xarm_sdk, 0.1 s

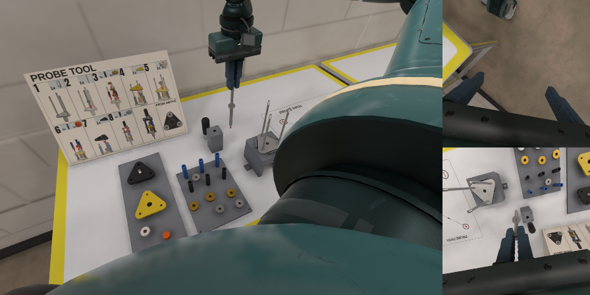R 399 -409 1085, 1 0 -100, 34 94 0, 7. L 278 360 982, 0 -1 -100, -29 96 -1, 110. Base. Head -45 49. Camera 85 -55 1371, 47 -47 -75, -70 -71 0
right.set_servo_cartesian([398.8, -408.6, 1084.5, 179.8, 0.4, 160.2])
right.set_gripper_position(54)
left.set_servo_cartesian([278.0, 360.5, 982.5, -179.7, -0.1, -163.1])
left.set_gripper_position(850)
base.move(0.0, 0.0, 0.0)
head.move(-44.7, 48.6)

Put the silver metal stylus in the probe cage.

right.set_servo_cartesian([369.0, -419.7, 1085.0, 180.0, 0.2, 160.1])
right.set_gripper_position(3)
left.set_servo_cartesian([277.9, 360.6, 982.5, -179.7, -0.1, -163.1])
